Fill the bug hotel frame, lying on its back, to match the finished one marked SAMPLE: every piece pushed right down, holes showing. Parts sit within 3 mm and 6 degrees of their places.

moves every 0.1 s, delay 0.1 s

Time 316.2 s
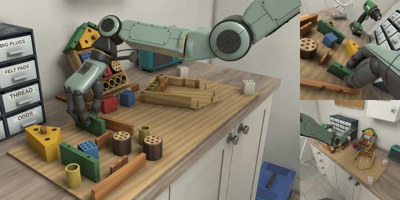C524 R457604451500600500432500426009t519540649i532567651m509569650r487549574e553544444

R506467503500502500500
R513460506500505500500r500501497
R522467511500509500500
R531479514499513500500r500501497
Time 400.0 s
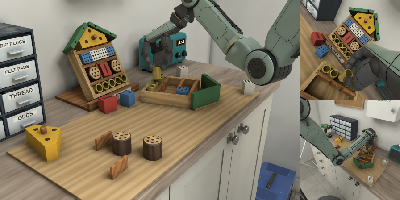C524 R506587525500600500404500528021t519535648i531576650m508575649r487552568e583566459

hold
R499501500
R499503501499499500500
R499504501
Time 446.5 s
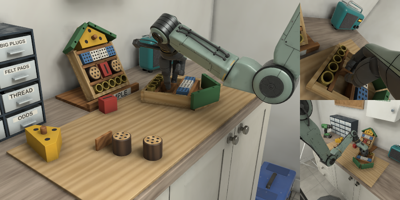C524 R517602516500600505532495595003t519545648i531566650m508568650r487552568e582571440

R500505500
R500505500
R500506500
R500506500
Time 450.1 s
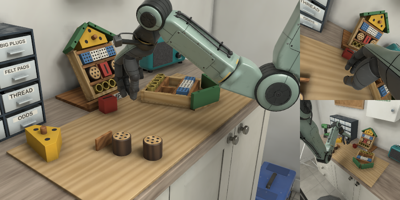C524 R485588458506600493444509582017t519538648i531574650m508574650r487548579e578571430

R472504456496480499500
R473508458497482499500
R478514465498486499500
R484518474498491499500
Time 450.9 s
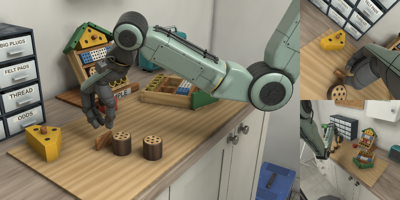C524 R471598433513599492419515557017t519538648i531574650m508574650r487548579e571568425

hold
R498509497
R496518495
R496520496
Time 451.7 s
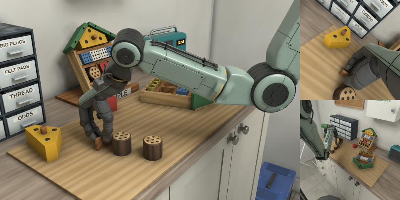C524 R469607431512599491419515557017t519538648i531574650m508574650r487548579e572569424

hold
Rt500501500i500499500m500499500
Rt500505500i500495500m500495500
hold
R500500500t500504500i500495500m500495500
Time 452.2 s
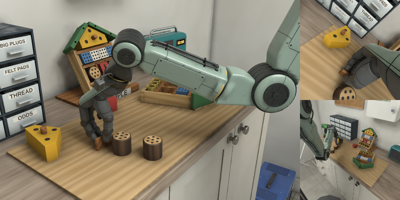C524 R469607431512599491419515557012t519541649i531571650m508571650r487548579e572569424

Rt500504500i500495500m500495500
Rt500504500i500495500m500495500
R500498500t500501500i500499500m500499500
R500491500t501507497i499497498m500498498r500500499
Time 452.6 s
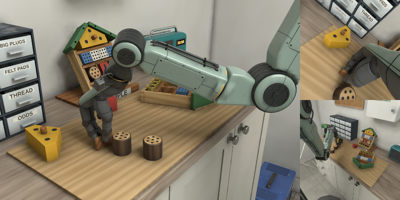C524 R469607431512599491419515557005t519542649i531567651m508567650r487548579e572569424

R501481502t502514495i498495498m499495497r500500497
R505471509500502500500t502518494i498492497m499492496r500500496
R509466517501504500500
R515469528501508499500i498490496m500492496r500500497
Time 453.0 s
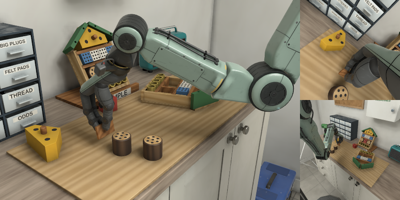C524 R471597434511599491421514559003t520545648i531567650m508567650r487548576e571568425

R520476537501511499500r500500497
R523484541502513499500r500500497
R524490543502515499500i499491497r500501497
R524494544502516499500
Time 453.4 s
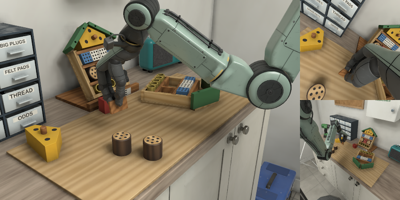C524 R480587452510599491434513574003t520545648i531567650m509567650r487548572e572569429

R524498544503517499500r500501497
R525500544503518499500
R525500544503519499500
R524500544503519498500r500501498
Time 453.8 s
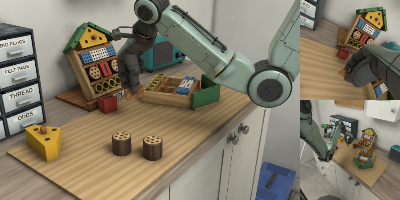C524 R489586470508599492453511588003t520545648i531567650m509567650r487549569e574569432

R524500544503519498500
R524500545503519498500
R524501545502519498500r500502500
R524500544502519498500
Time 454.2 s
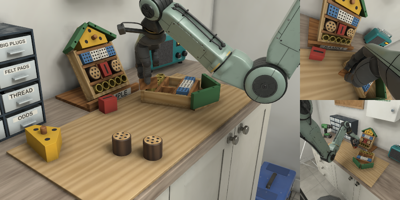C524 R500586492508599492484509598003t520545648i531567650m509567650r487551567e574569439

R525500544503518498500
R524500544503517498500
R524500544502516498500
R524500544502515498500
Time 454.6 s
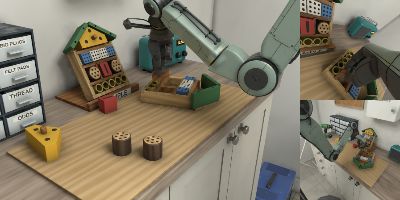C524 R510586512508599493511506599003t520545648i531567650m509567650r487552568e572567446

R523502542501514498500
R519508534501511498500
R514514525501507499500
R507516513
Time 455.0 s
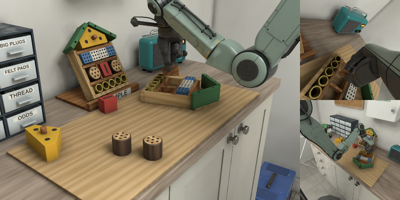C524 R518590527509599492527506596003t520545648i531567650m509567650r487552568e572565453

R502514504
R500509500
R500503500501500500500
hold
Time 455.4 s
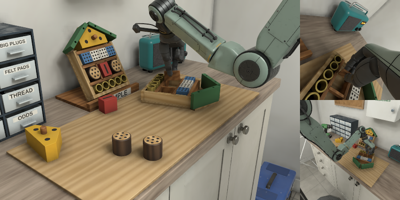C524 R519594528509599492528505596003t520545648i531567650m509567650r487552568e573565453

hold
R500500499501500500500
R500500498504501500500
R500501497507501499500
R500502497505500499500
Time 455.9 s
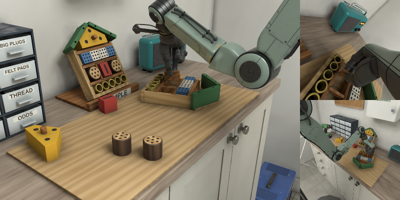C524 R519594528509599495528502596003t520545648i531567650m509567650r487552568e573566451

R500503499502500500500
R500505500
R500506500
R499504500
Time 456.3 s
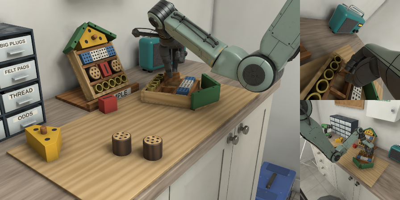C524 R519596528509600500529497596003t520545648i531567650m509567650r487552568e575567449

R498502501
R500501500501500503500
R503502499503500508500
R504503499503500509500
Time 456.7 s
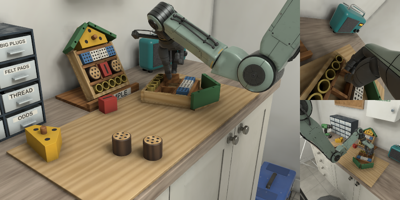C524 R518597528506600501529497596003t520545648i531567650m509567650r487552568e577568448

R503504499
R501505499
R500506500
R500506500
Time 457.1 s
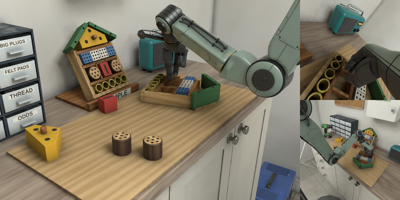C524 R519598528499600503529497596003t520545648i531567650m509567650r487552568e580569446

R501506500
R501505500
R500505500
R499506500
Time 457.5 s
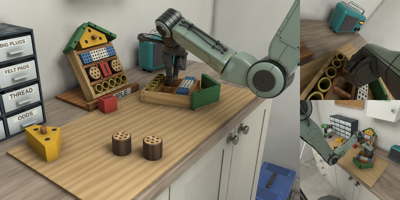C524 R519601528500600503529497596003t520545648i531567650m509567650r487552568e580569446

R500506500
R500505500
R500505500
R500505500
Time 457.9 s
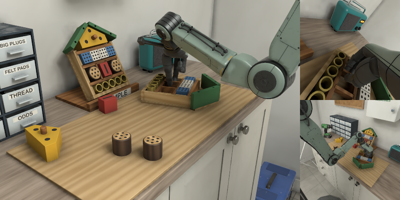C524 R519604528500600503529497596003t520545648i531567650m509567650r487552568e581570445

R500504500
R500502500
hold
hold
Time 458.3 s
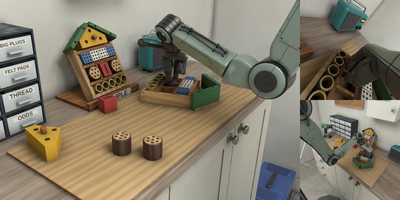C524 R519605528500600503529497596003t520545648i531567650m509567649r487552568e581570445

Rt501509497i499495498m499495498
Rt500501500i500499500m500499500
Rt500499500i500501500m500501500
hold
Rt500500499i500501500m500501500
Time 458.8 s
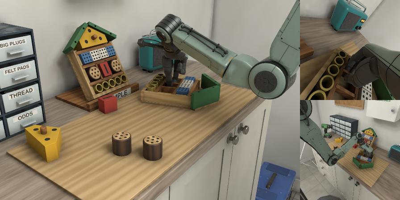C524 R519605528500600503529497596006t519543649i531568650m509568650r487552568e581570445

Rt500499500i500501500m500501500
Rt500496500i500505500m500505500
Rt500495500i499506500r500498505
Rr500497508
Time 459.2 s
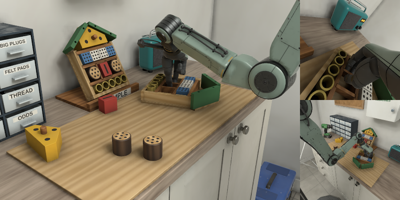C524 R519605528500600503529497596009t519542648i531569650m509570650r487552568e581570445

Rt500499500i500502500r500497508
Rr500499506
Rr500499504
R500496500t500497500i500503500m500504500
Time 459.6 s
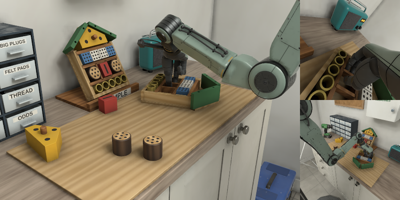C524 R519605528500600503529497596017t519538648i531574650m509574650r487549577e581570445

R500487500t500493500i500507500m500507500
R497477498500499500500t500490500i500510500m500510500r500500501
R491469494500496500500t500489500i500511500m499511500
R482469488500492500500t500491500i500509500m499509500
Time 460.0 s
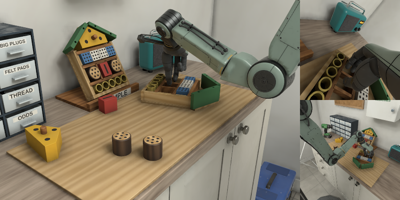C524 R518598527499600503528497596033t519530648i531582650m509582650r487548579e579569446

R471478480499486499500m500505500
R463488475499481499500
R460495474499478500500
R459499473499477500500
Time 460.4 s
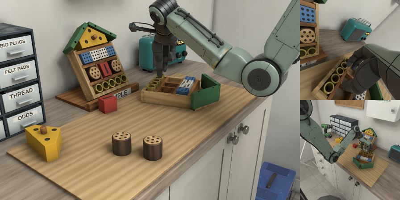C524 R505589517500600502504498600047t519524648i531589650m508589650r487548580e575568444

R460500473499475500500
R460501473499474500500
R460501473499475501500
R460501473499476501500
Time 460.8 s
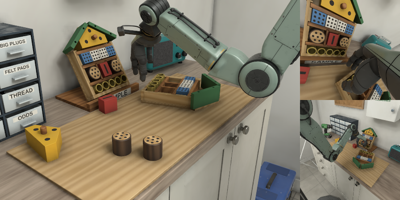C524 R487589505500600501466499594047t519523648i531589650m508589650r487548580e572567442

R460503474499478500500
R464506477499482500500
R471511481499486501500
R479514486499490501500
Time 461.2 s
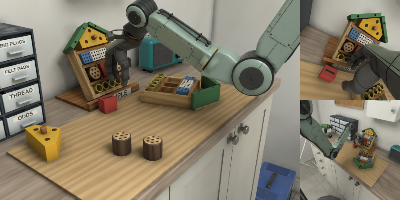C524 R471591493501600501439500580047t519523648i531590650m508589650r487548580e567565441

R489516492
R496513497500499501500
hold
hold
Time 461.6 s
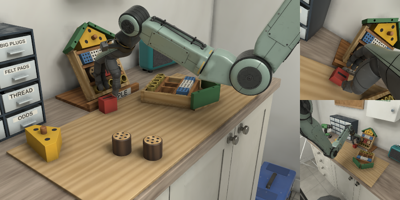C524 R467597490501600500434500575047t519523648i531590650m508589650r487548580e566565441

hold
hold
R497507498
R495513496
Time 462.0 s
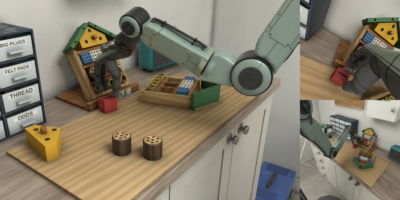C524 R466598490500600500434500575047t519523648i531590650m508589650r487548580e567565441

R496514496
R498512498500499500500
R499507499
hold
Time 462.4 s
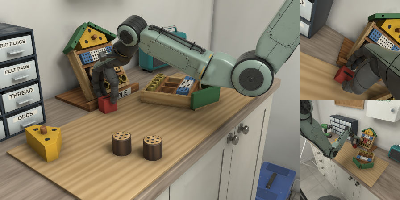C524 R465603488501600500434500575047t519523648i531590650m508589650r487548580e567566440

hold
R500498500
R500498500499501501500t500502500i500497500m500498500
Rt500505500i500494500m500495500
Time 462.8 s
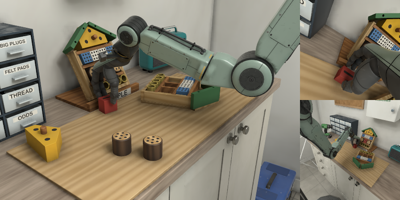C524 R465603488500600500434500575047t519523648i531589650m508589650r487548580e567566440

R500500500500500500500
Rt500504500i500494500m500495500
Rt500503500i500494500m500495500
Rt500498500i500494500m500495500
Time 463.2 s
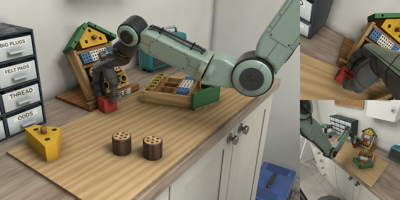C524 R465603488500600500434500575036t519528648i531583650m508583650r487548580e567566440

Rt501503499i499497499m500499499
Rt501514497i499495498m499496498r500501497
Rt502523495i499493497m499493497r500500496
Rt502524494i499490497m499491497
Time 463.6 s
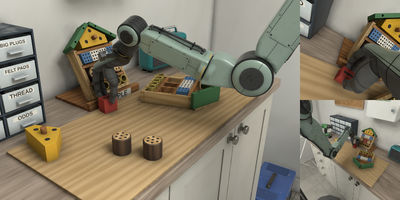C524 R465603488500600500434500575034t519528648i531581650m508581649r487549578e567566440

R500498500i498488497m500490497r500500497
R501490500r500500497
R502481501500501500500r500500497
R508471505500503500500i499488497r500501497
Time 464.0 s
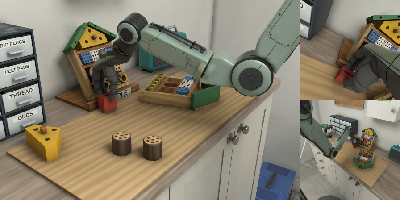C524 R465598488499600500435500576033t519529648i530581650m508581649r487549573e566565440

R517466510500506500500r500501497
R528469516500512500500
R536477521500517499500r500501497
R540485523499521499500
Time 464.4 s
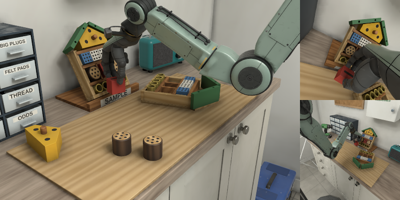C524 R474586494499600500445499584033t519529648i531581650m508581650r487550570e567565441

R542491524499524499500
R543496525500526499500r500502498
R543499526500527499500
R543500525500526499500
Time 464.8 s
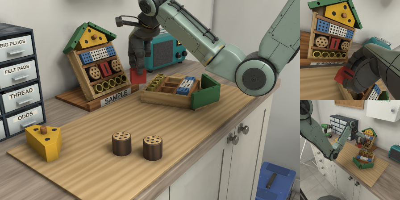C524 R492583505498600500479500598033t519529648i531581650m508581650r487552568e571567443

R544500525500525498500
R543500525500524498500
R540502524500521499500
R532508519501515499500
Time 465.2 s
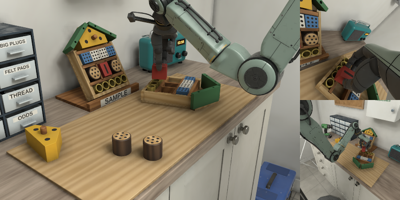C524 R511583517499600499516501599033t519529648i531581650m508581650r487552567e574567446

R523514513501510499500
R512517506500505499500
R503516502
R500509500
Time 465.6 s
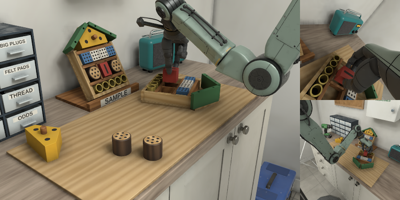C524 R519590522500600499528501596033t519529648i531581650m508581650r487552567e578569446

hold
hold
hold
R500501500502501500500
R500502499503502499500
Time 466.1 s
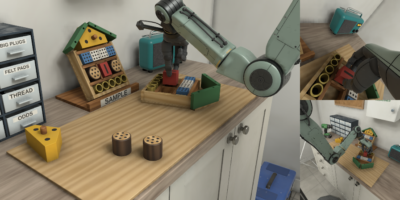C524 R519590522500600500528500596033t519529648i531581650m508581650r487552567e578569446

R500504499
R500505500
R501506500
R501505500
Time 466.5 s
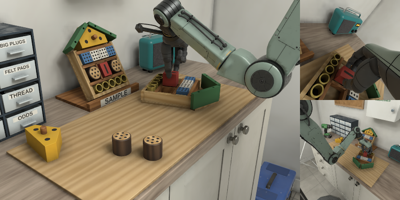C524 R519592522501600502530497595033t519529648i531581650m508581650r487552567e579569445

R500505500
R499505499
R500506499
R500506500
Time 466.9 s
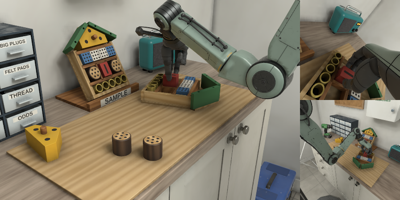C524 R519595522501600502530497595033t519529648i531581650m508581650r487552567e580569444

R500505500
R500505500
R500505500
R500505500
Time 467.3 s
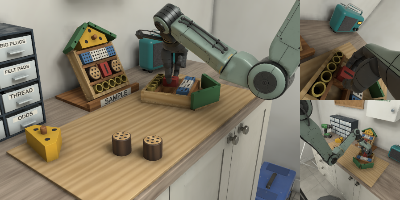C524 R519597522501600502530498595033t519529648i531581650m508581650r487552567e580570444

R500505500
R500505500
R500504500
hold
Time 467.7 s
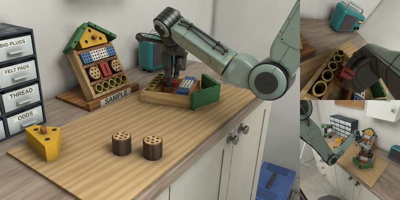C524 R519599522501600502530498595033t519529648i531581650m508581650r487552567e581570444

hold
hold
Rt501511498i499494499m500495498
Rt501500500i500499500m500499500
Rt500499500i500501500m500501500
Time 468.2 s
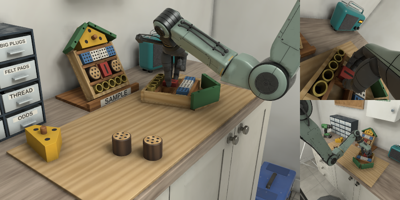C524 R519600522501600502530497595034t519528648i531581650m509582650r487552567e581570443

hold
Rt500500499i500501500m500501500
Ri500501500m500501500
Rt500496500i500505500m500505500r500500501
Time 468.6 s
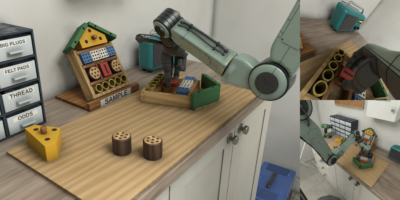C524 R519600522501600502530497595037t519527648i531583650m508583650r487552567e581570443

Rt500495501i500506500m500506500r500498505
Rt500496501r500496508
Rt500499501r500497508
R500496500t500501500r500499506
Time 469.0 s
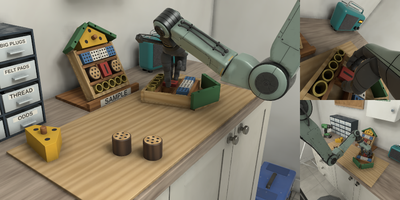C524 R519600522501600502530497595047t519522649i531589650m509589650r487549575e581570443

R500489500r500500505
R500484500
R500482500
R500482500
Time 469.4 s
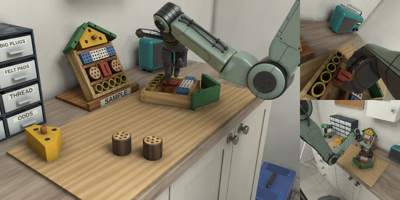C524 R519595522501600503530497595046t519524649i531589650m509589650r487549579e580570444

R500482500
R500486500
hold
hold
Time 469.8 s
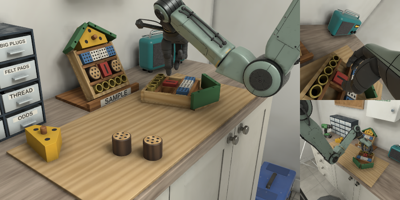C524 R519588522501600503530497595046t519524649i531589650m509589650r487549579e578569446

hold
Rt500499500i499502500m500499500
Rt500491502i497511502m499490496
Rt500479502i495524502m498474476
Rt500470499i494529499m499466453
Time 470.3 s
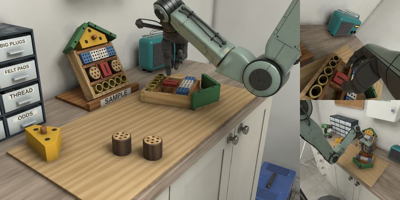C524 R519588522501600502530497595052t519518650i529596652m508582647r487549579e578569446

Rt500473497i493524496m501477448
Ri493512496m501491468
Ri496505498m501499488
Rm500500496
